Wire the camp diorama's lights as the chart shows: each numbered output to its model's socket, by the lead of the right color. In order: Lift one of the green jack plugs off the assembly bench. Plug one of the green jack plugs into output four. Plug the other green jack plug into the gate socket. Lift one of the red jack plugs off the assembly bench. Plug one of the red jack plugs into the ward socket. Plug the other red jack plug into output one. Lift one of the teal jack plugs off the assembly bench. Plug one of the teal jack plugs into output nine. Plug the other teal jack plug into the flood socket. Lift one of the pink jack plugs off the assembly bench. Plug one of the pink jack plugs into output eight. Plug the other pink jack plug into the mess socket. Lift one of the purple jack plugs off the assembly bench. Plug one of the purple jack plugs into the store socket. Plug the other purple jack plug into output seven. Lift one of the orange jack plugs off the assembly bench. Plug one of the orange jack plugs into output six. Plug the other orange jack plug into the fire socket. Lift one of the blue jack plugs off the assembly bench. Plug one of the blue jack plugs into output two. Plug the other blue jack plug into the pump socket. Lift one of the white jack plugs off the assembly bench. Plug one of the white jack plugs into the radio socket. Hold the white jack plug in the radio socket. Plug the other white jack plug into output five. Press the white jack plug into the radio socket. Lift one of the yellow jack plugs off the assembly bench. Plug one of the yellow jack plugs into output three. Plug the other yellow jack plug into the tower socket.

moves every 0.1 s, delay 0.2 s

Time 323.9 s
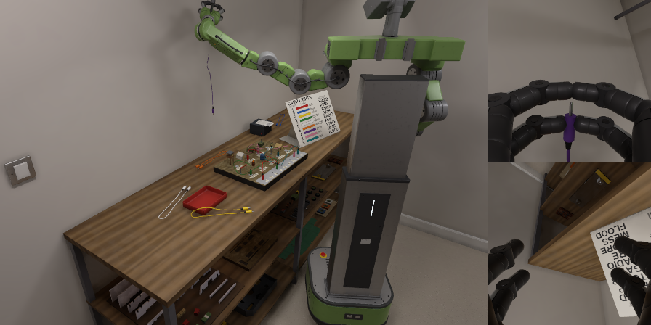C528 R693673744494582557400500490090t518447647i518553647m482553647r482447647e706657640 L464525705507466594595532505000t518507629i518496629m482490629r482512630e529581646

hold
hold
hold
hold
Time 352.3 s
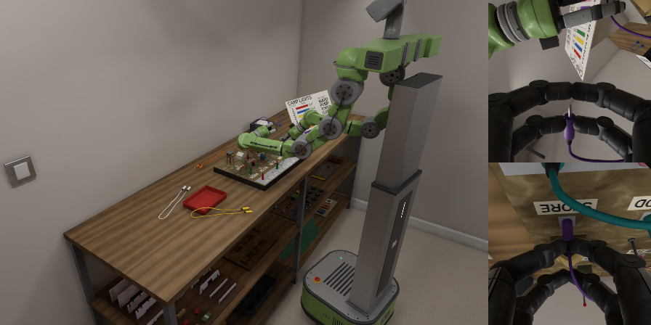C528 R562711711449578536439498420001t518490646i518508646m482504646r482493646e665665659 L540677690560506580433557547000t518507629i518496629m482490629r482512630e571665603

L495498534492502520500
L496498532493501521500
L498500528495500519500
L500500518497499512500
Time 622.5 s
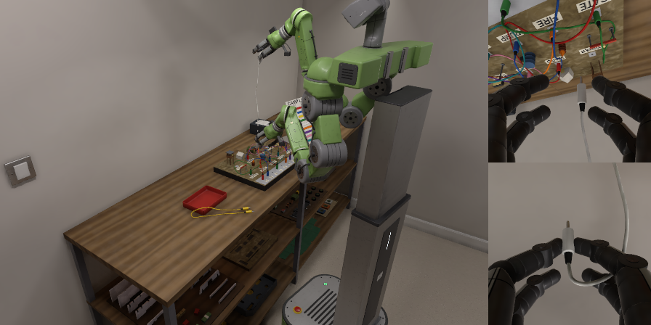C528 R520573658433562541448500415004t518489646i518509646m482521646r482482646e589605622 L527678640461577550415492447046t519532647i518469647m482469647r482531647e568662541

hold
hold
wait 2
L507486493
L511473490500500499500
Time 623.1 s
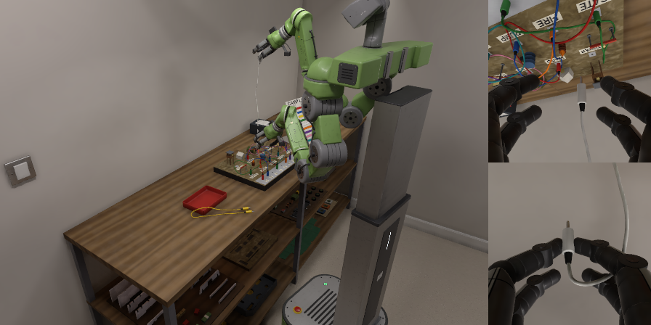C528 R520573658433562541448500415004t518489646i518509646m482521646r482482646e589605622 L526678640461577550415492447060t519538646i518462647m482462647r482538647e568662541

L505473503499499493500
L497480518498499489500
L495489516498500492500
L498496506
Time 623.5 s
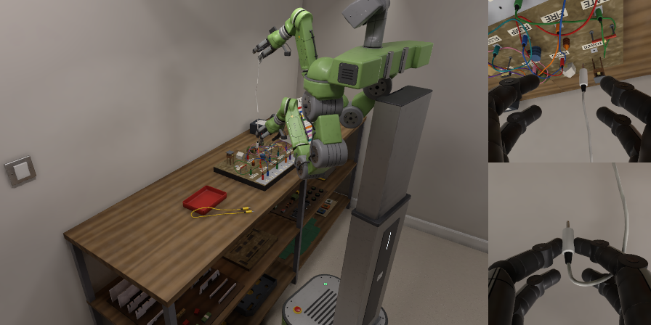C528 R520573658433562541448500415004t518489646i518509646m482521646r482482646e589605622 L529668640466580550415497447060t519538646i518462647m482462647r482538647e568659543

hold
hold
hold
hold
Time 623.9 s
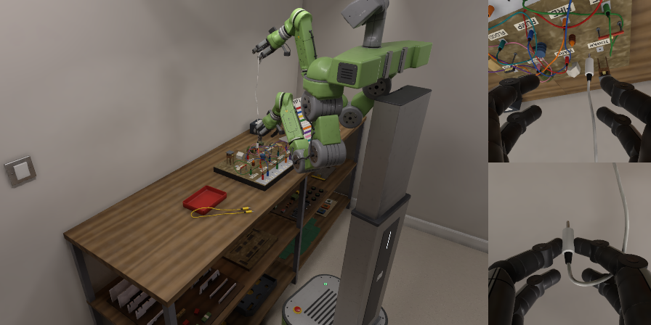C528 R519573659433562541448500415004t518489646i518509646m482521646r482482646e589605622 L527667643470582548415500447060t519538646i518462647m482462647r482538647e565656550

L501499500
hold
L501499500
hold
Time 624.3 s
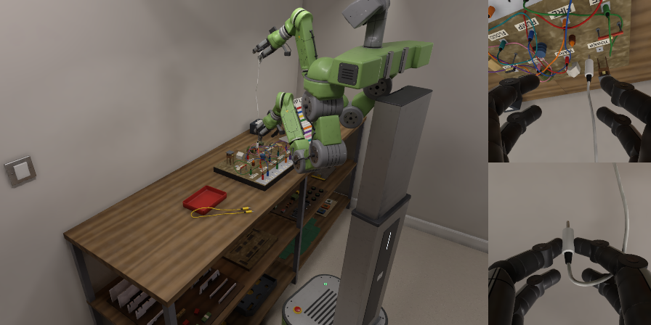C528 R520573658433562541448500415004t518489646i518509646m482521646r482482646e589605622 L528667643470582548415500447060t519538646i518462647m482462647r482538647e565656550

hold
hold
L498506490502500505500t500494500i500506500m500506500r500494500
L495513484503500510500t500489500i500511500m500511500r500489500
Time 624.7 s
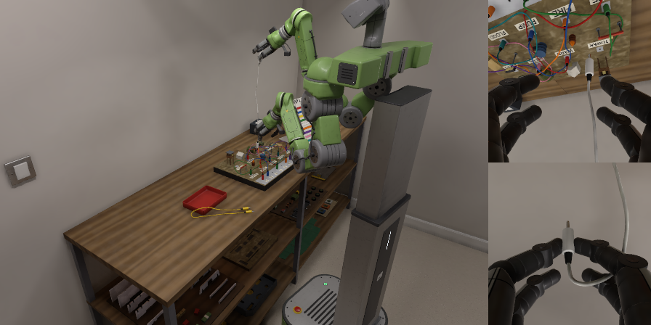C528 R520573658433562541448500415004t518489646i518509646m482521646r482482646e589605622 L528667643470582548415500447060t519538646i518462647m482462647r482538647e565656550

L491514491502500509500t500488500i500512500m500512500r500488500
L488512504t500489500i500512500m500512500r500488500e499509502
L486510513t500496499i500507498m500507498r500494498
L487508515t500499500i500502500m500502500r500498500
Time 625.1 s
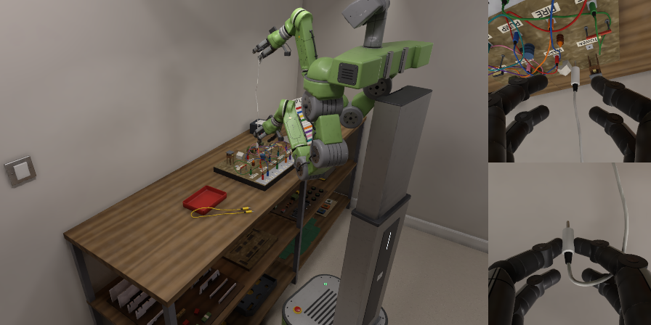C528 R520573658433562541448500415004t518489646i518509646m482521646r482482646e589605622 L524671640462577551415493447039t519527647i518472647m482472647r482528647e567660543

L493504510t500498499i500503499m500503499r500497499
L498501502500500501500t500492499i500510498m500510498r500490498
Lt500500501i500501500m500501500r500499500
Lt500496499i500508498m500508498r500493498
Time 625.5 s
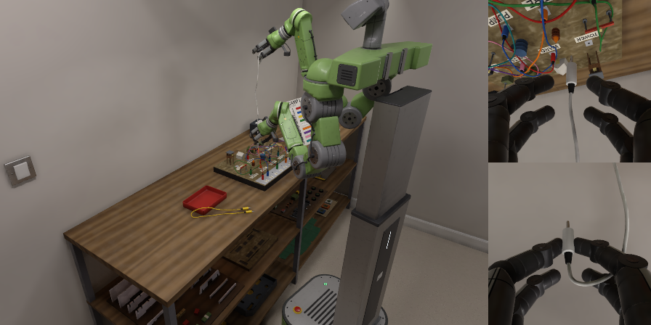C528 R519573659433562541448500415004t518489646i518509646m482521646r482482646e589605622 L519675645462578550416493447030t519523646i518477646m482477646r482523646e565661548

L502499499t500503501i500496502m500496502r500504502
Li500497501m500497501
hold
hold
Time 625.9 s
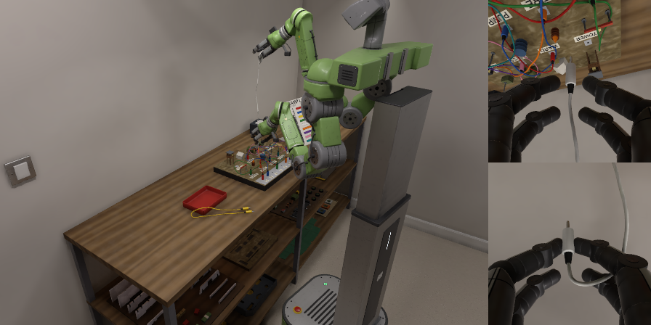C528 R520573658433562541448500415004t518489646i518509646m482521646r482482646e589605622 L520674644461577550416492447023t519520646i518482646m482482646r482519646e565662547

L499499502
L498499504
L497499506
L497500505
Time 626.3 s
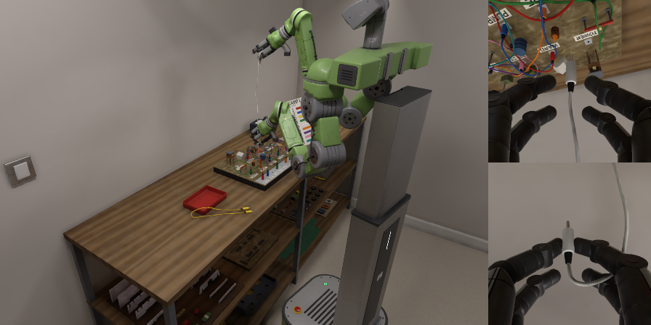C528 R519573658433562541448500415004t518489646i518509646m482521646r482482646e589605622 L519674645461577550416492447027t519522647i518479647m482478647r482522647e565661548

L499500503
hold
hold
L501499499
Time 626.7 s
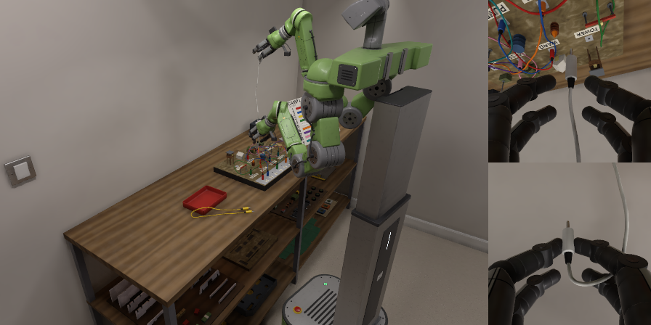C528 R520573658433562541448500415004t518489646i518509646m482521646r482482646e589605622 L518674647461577550416492447027t519522647i518478647m482478647r482522647e564661550

hold
L504498495
L507498491
L508498489
L507498489
L505498493
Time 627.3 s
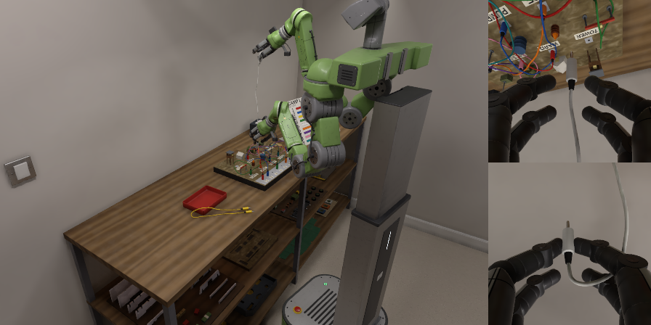C528 R520573658433562541448500415004t518489646i518509646m482521646r482482646e589605622 L519674646461577550416492447027t519522647i518478647m482478647r482522647e565661549

hold
hold
hold
hold
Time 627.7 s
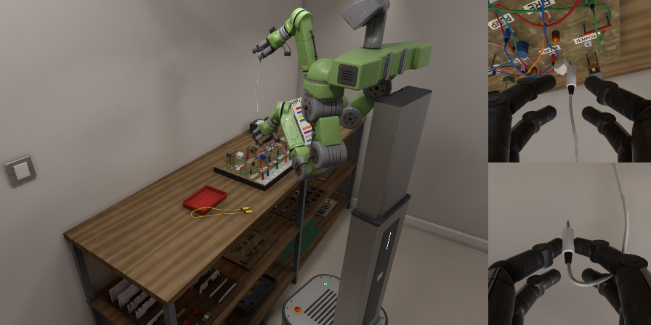C528 R520573658433562541448500415004t518489646i518509646m482521646r482482646e589605622 L521674643461577551416492447027t519522647i518478647m482478647r482522647e566662546

hold
hold
L501499500
hold
hold
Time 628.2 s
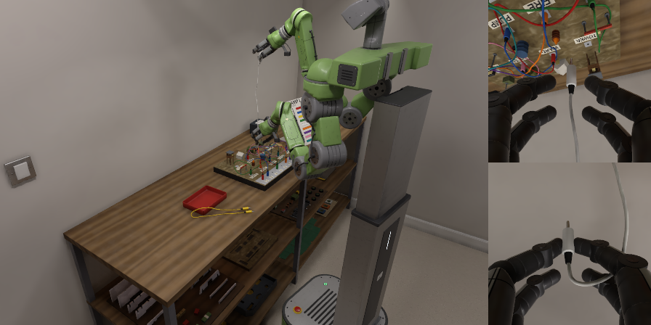C528 R520573658433562541448500415004t518489646i518509646m482521646r482482646e589605622 L521674643461577550416492447027t519522647i518478647m482478647r482522647e566661546

hold
L498500503
L495500507
L494501509
L495501508
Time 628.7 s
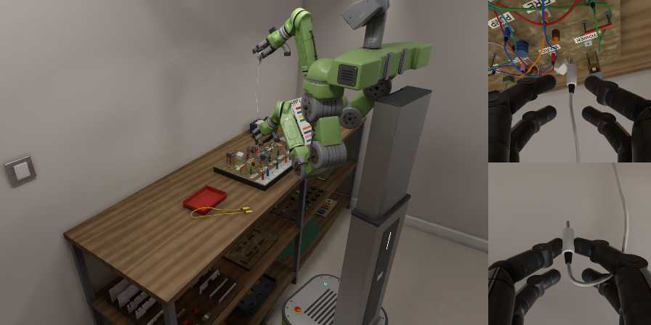C528 R520573658433562541448500415004t518489646i518509646m482521646r482482646e589605622 L520674644461577550416492447027t519522647i518478647m482478647r482522647e566661547

L497501504
L500499501
hold
hold
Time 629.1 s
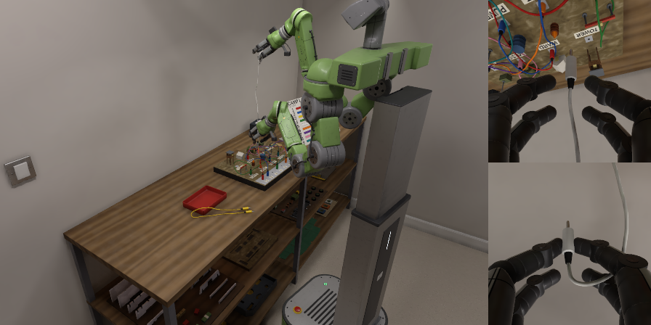C528 R519573658433562541448500415004t518489646i518509646m482521646r482482646e589605622 L518674647461577550416492447027t519522647i518478647m482478647r482522647e564661550

Lt500497500i500503500m500503500r500496500
Lt500495500i500505500m500505500r500494500
Lt500495500
Lt500495500i500505500m500505500r500494500
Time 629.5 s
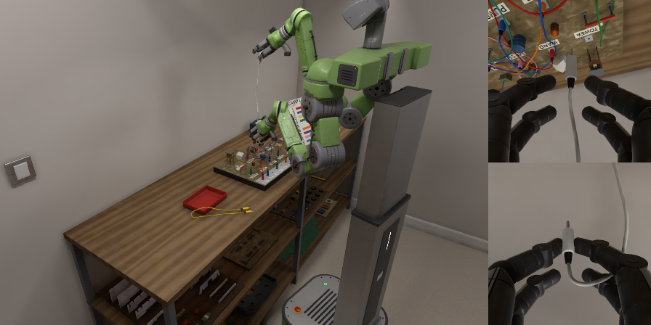C528 R520573658433562541448500415004t518489646i518509646m482521646r482482646e589605622 L518674647461577550416492447027t519522647i518479647m482479647r482521647e564661550

Lt500495500i500505500m500505500r500494500
Lt500495500i500505500m500505500r500494500
Lt500495500i500505500m500505500r500494500
Lt500495500i500505500m500505500r500494500
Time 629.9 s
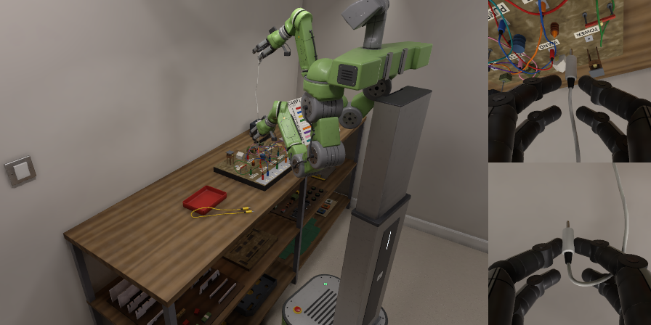C528 R520573658433562541448500415004t518489646i518509646m482521646r482482646e589605622 L518674647461577550416492447014t519515647i518485647m482485647r482514647e564661550

Lt500495500i500505500m500505500r500494500
Lt500495500i500505500m500505500r500495499
Lt500500499i500500499m500505500
Lt500497499i500504498m500502499r500496499
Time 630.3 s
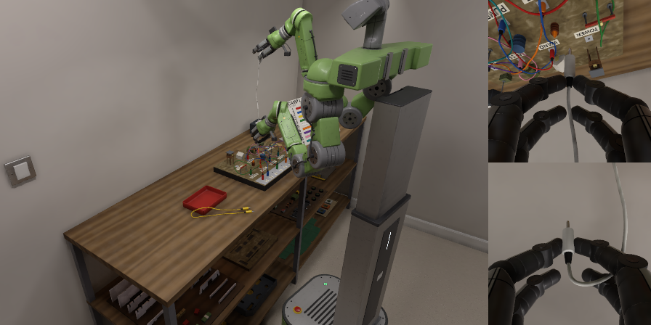C528 R520573658433562541448500415004t518489646i518509646m482521646r482482646e589605622 L518674647461577550416492447004t519509647i518489647m482490647r482508647e564661550

Lt500494497i500510495m500507496r500492496
Lt500490496i500514494m500511494r500487494
Lt500490496i500515494m500513494r500486493
hold
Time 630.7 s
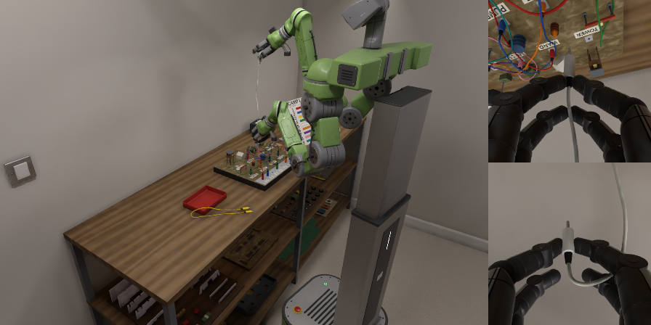C528 R520573658433562541448500415004t518489646i518509646m482521646r482482646e589605622 L518674647461577550416492447003t519509647i518490647m482492647r482505647e564661550

hold
hold
Lt500490495
hold
hold
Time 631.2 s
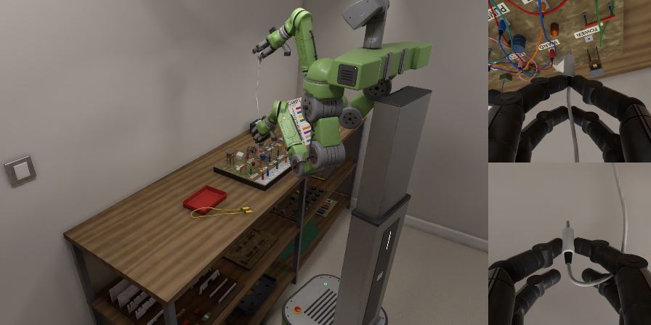C528 R520573658433562541448500415004t518489646i518509646m482521646r482482646e589605622 L518674647461577550416492447002t519508647i518490647m482493646r482504646e564661550

R505516511 L515504505501504499500
R509534522500499501500 L528508511501507499500
R513542527500498502500 L534508514501508499500
R517540527 L535505516501508499500
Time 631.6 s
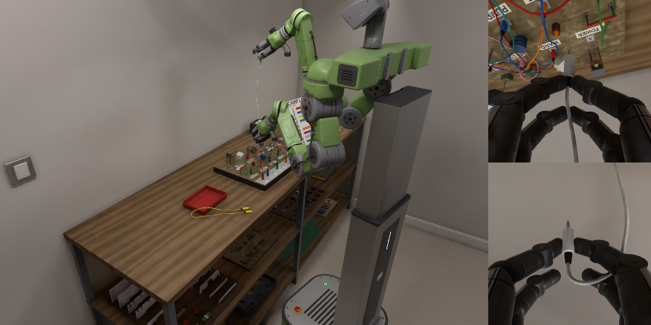C528 R520575660433562541448500415004t518489646i518509646m482521646r482482646e590607623 L520675648463577552414493449001t519508647i518490647m482493646r482504646e565661550

R521540525499499500500 L535505516501507498500
R522540523498499500500 L533507515501507498500
R523538522497500499500 L531511514501508498500
R523537521497500498500 L529514514501509497500
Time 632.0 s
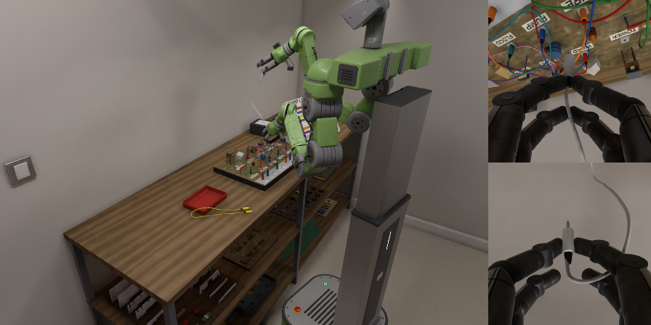C528 R526593671431561539450498413004t518489646i518509646m482521646r482482646e598624629 L535678655470577556409495458001t519508647i518490647m482493646r482504646e567662550

R525537520498500497500 L525520511500509497500
R528536520498501496500 L521527508500509498500
R530535520497501496500 L516532505500507498500
R530534520498501495500 L510533502
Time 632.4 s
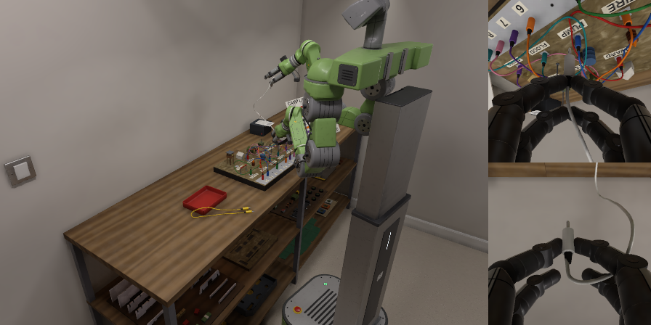C528 R536610681432563537450496413004t518489646i518509646m482521646r482482646e609636631 L547685661480578559405498470001t519508647i518490647m482493646r482504646e568663552

R531532519499501494500 L505529499
R532532518499501494500 L502523498501501500500
R533532517499501494500 L500517498
R531529516499501494500 L500512499
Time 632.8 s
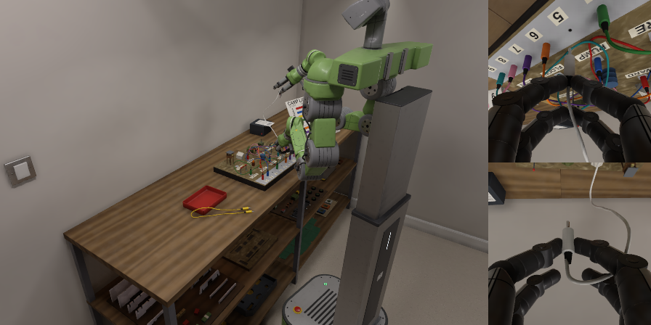C528 R550625690437569536449497414004t518489646i518509646m482521646r482482646e618643631 L552698663484578560403500475001t519508647i518490647m482493646r482504646e568666550

R519518509499500496500 L500506499
R506506503500500498500e500504503 Le500499500
hold
R499498498
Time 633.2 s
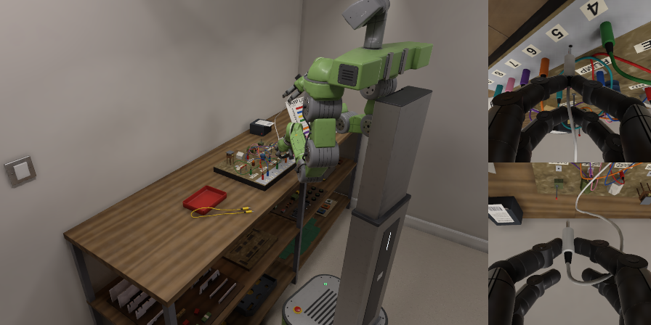C528 R562637697442574535448500414004t518489646i518509646m482521646r482482646e624647631 L552704663485578561403500476001t519508647i518490647m482493646r482504646e569667549

hold
hold
R500499498
R499498497 L500499498
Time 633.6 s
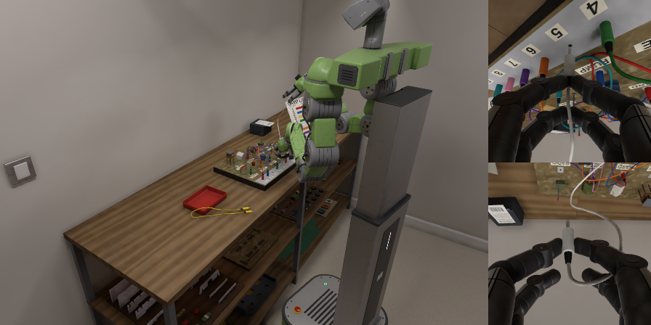C528 R562637697443574535448500414004t518489646i518509646m482521646r482482646e624648631 L552704663485578561403500476001t519508647i518490647m482493646r482504646e569667549

hold
hold
hold
hold
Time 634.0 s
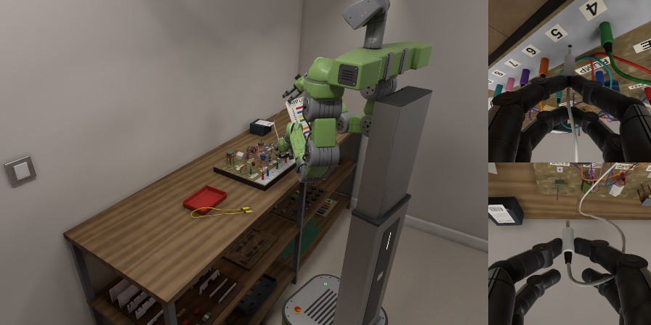C528 R561637697443574535448500414004t518489646i518509646m482521646r482482646e624648631 L552704663485578561403500476001t519508647i518490647m482493646r482504646e569667548

hold
hold
L500502500499499500500
L500505501499499499500
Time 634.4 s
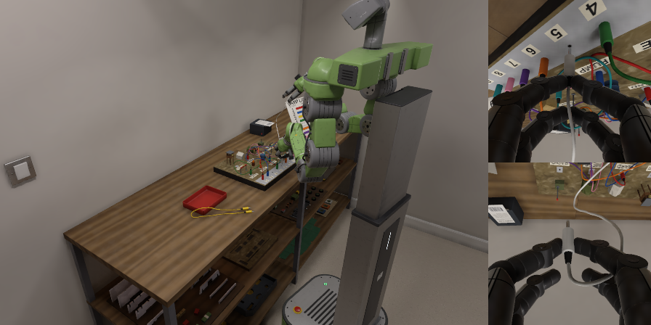C528 R561637697443574535448500415004t518489646i518509646m482521646r482482646e624648631 L552704663485578561403500476001t519508647i518490647m482493646r482504646e569667548

L500506503499500499500
L499505504
L499504502
L500505498
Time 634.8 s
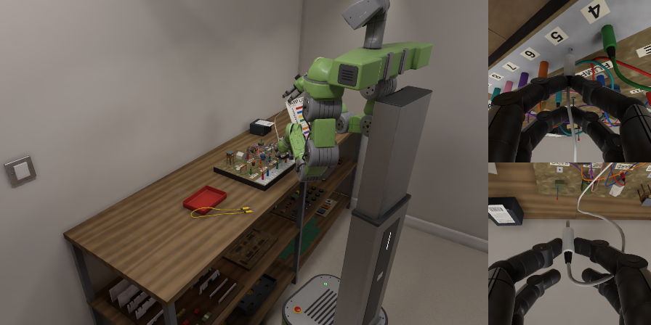C528 R561637697443574535448500415004t518489646i518509646m482521646r482482646e624648631 L552707664485579560403500476001t519508647i518490647m482493646r482504646e568667550

hold
hold
hold
L500503499
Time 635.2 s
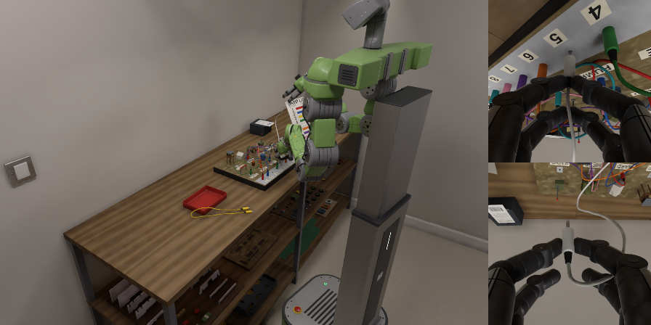C528 R561637697443574535448500415004t518489646i518509646m482521646r482482646e624648631 L552708664485579560403500476001t518508646i518490647m482493646r482504646e568667550

L500505499
L500508498
L500508498
L500510498
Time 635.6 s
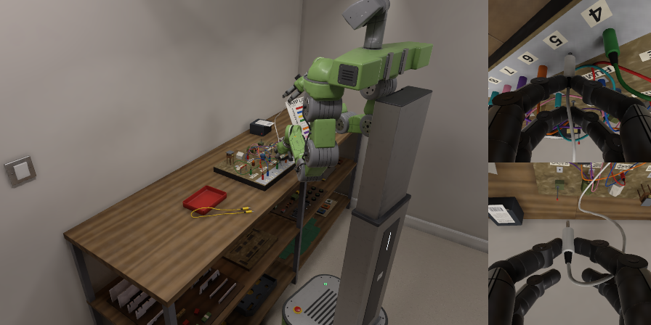C528 R561637697443574535448500415004t518489646i518509646m482521646r482482646e623648631 L552709665485579560403500476001t518508646i518490647m482493646r482504646e568667550

L500511498
R500500500
hold
hold
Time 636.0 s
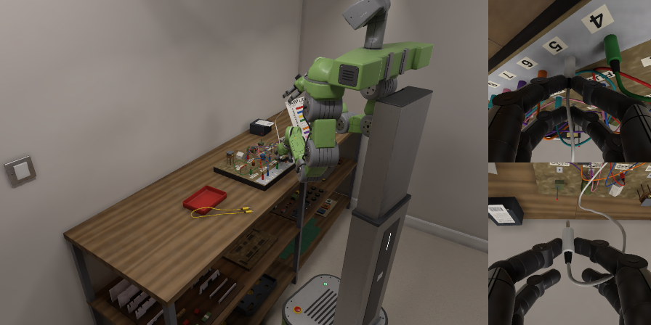C528 R561637697443574535448500415004t518489646i518509646m482521646r482482646e623648631 L552710664485579560403501476001t518508646i518490647m482493646r482504646e568667550

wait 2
L500505498t500495498i500510496m500507497r500492496
L500502498t500515502i500489501m500486502r500514502
L500500497t500533502i500465501m500465502r500534502
R498502500 L501497496t500538501i500463502m500458501r500541502
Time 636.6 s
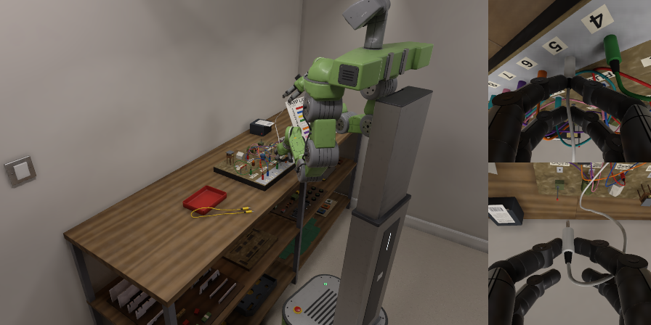C528 R561637697443574535448500415004t518489646i518509646m482521646r482482646e623648631 L552710664486579560403501476002t518508646i518490647m482493646r482504646e568667550

R491516507499500498500 L502491493t500536498i500465499m500465499r500538499
R482531515499501497500 L503489489t500519498m500477498
R478539520498502496500 L504488487t500508499m500484497r500512498
R477542521497503495500 L504486485m500495499
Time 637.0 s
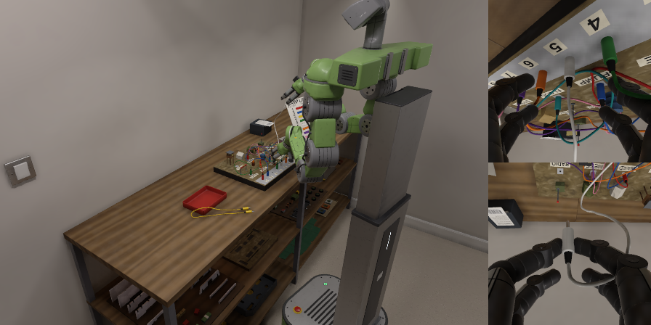C528 R558642700444576534448500415004t518489646i518509646m482521646r482482646e623648632 L552709662485579560403500476081t518550647i518453648m482454648r482545648e568667549

R477542521497504494500 L504483484t500499500i500499500m500500499
R478542520496504494500 L503479485m500503501
R478543518496503495500e491499507 L502470487e500498495
R478544516497503496500e494497503 L500462488e500497500
